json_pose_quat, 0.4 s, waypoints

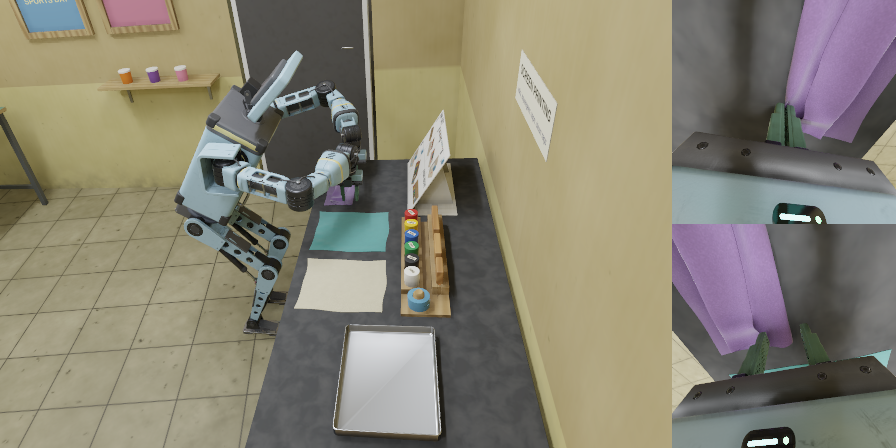R 526 -112 25, 0 0 -100, 100 -1 0, 44. L 528 84 14, 1 0 -100, -100 0 -1, 2. Base. Camera 759 -1808 1112, -14 80 -58, 99 12 -9
{"right": {"position": [0.526, -0.112, 0.025], "rotation": [0.000, 0.709, 0.705, -0.001], "gripper": 0.044}, "left": {"position": [0.528, 0.084, 0.014], "rotation": [0.001, -0.707, 0.707, -0.003], "gripper": 0.002}, "base": [0.000, 0.000, 0.000]}

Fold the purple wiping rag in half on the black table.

{"right": {"position": [0.527, -0.111, 0.024], "rotation": [0.000, 0.709, 0.705, 0.000]}, "left": {"position": [0.528, 0.084, 0.011], "rotation": [0.000, -0.707, 0.707, -0.001], "gripper": 0.000}}
